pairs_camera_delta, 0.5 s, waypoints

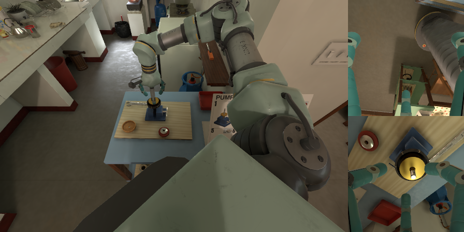R -101 -98 679, 0 61 79, -15 -78 60, 65, tips 0 -41 143, 35 20 144, -35 20 143. L -434 87 230, 0 61 80, 75 -53 40, 142, tips 0 82 147, 71 -41 147, -71 -41 147. Base. Head -41 53. Camera 665, 0 -60 -80

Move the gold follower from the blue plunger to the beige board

R: position x=-5 y=+14 z=+38 rotation rx=+0.4 ry=-0.1 rz=+0.1 grip=+1 thumb thumb_x=+0 thumb_y=+0 thumb_z=+0 index index_x=+0 index_y=+0 index_z=+0 middle middle_x=+0 middle_y=+0 middle_z=+0 | L: position x=+0 y=+0 z=+0 rotation rx=+0.0 ry=+0.1 rz=+0.0 | base forward=+0 left=+0 turn_left=+0.0
